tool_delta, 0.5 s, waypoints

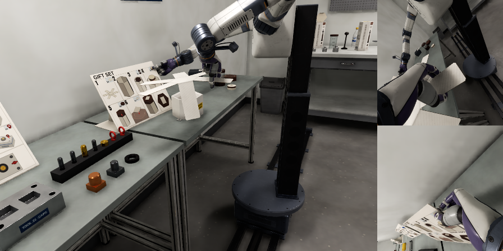R -218 280 1556, -61 0 -79, -68 51 53, 0, tips 16 38 125, 17 52 125, 6 45 64, -10 42 57, -22 42 52. L 88 259 1050, -4 99 13, -35 10 -93, 33, tips 16 -25 123, 24 -75 124, 6 -70 124, -10 -43 56, -22 -42 51. Base. Camera 1327, -2 39 92, 100 5 0

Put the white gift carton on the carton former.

R510517448501499500500t501508497i501494498m500500500r500499501l500500500 L500500500500500500486t502481496i498514499m500506498r500500500l501500501 B500500500
